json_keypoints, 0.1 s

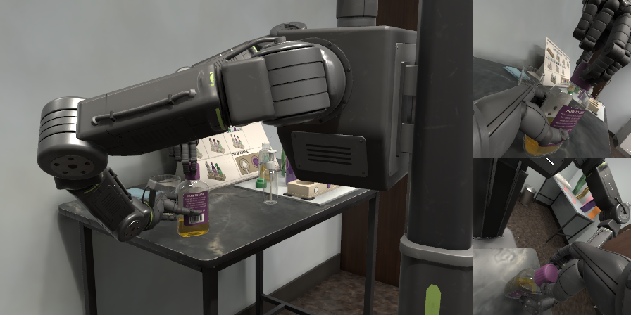R 432 -54 153, 1 -2 -100, -53 85 -2, 26, tips 11 19 104, 20 58 105, 5 57 104, -8 34 52, -18 34 47. L 436 -55 61, -54 -79 -30, -80 59 -11, 38, tips 15 -11 105, 19 -63 106, 3 -61 106, -11 -60 102, -23 -57 92. Base. Camera -206 798 397, 51 -84 -20, -85 -52 -1
{"right": {"points": [431.3, -51.9, 273.3, 444.4, -73.6, 153.8, 420.4, -34.8, 152.9], "thumb": [11.3, 19.3, 104.1], "index": [20.4, 58.4, 105.2], "middle": [5.3, 56.6, 104.4], "ring": [-8.2, 33.6, 51.6], "little": [-17.6, 33.6, 46.6]}, "left": {"points": [500.4, 39.3, 97.3, 412.7, -38.1, 57.8, 459.2, -72.4, 64.4], "thumb": [14.9, -11.3, 105.2], "index": [18.9, -62.7, 105.6], "middle": [2.6, -61.5, 105.8], "ring": [-10.6, -60.2, 101.8], "little": [-23.1, -56.8, 91.7]}, "base": [0.0, 0.0, 0.000]}

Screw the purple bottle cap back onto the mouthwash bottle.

{"right": {"points": [431.4, -52.7, 273.7, 435.2, -77.7, 154.0, 428.8, -30.0, 153.5], "thumb": [13.3, 16.3, 104.1], "index": [19.4, 58.4, 105.2], "middle": [5.3, 59.6, 105.4], "ring": [-8.2, 33.6, 49.6], "little": [-17.5, 33.1, 45.7]}, "left": {"points": [500.7, 39.4, 96.9, 419.0, -42.5, 58.4, 453.6, -67.9, 63.3], "thumb": [14.9, -45.4, 96.2], "index": [18.2, -46.9, 101.6], "middle": [3.6, -52.5, 103.7], "ring": [-10.1, -57.9, 101.7], "little": [-22.1, -54.8, 90.7]}, "base": [-0.1, -0.2, 0.000]}
